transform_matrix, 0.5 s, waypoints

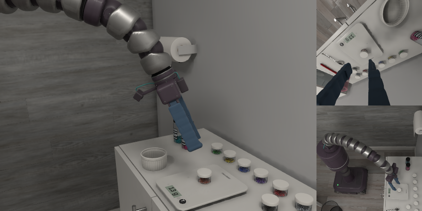R 752 -341 146, 36 -18 -92, 45 89 0, 62. Camera 367 -1017 459, 37 89 -27, 92 -39 -5
matrix: -0.816 0.454 0.358 0.752 0.416 0.891 -0.183 -0.341 -0.402 0.000 -0.916 0.146; gripper: 0.062

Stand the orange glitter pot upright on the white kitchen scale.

matrix: -0.823 0.453 0.343 0.750 0.417 0.892 -0.176 -0.340 -0.386 -0.002 -0.923 0.149
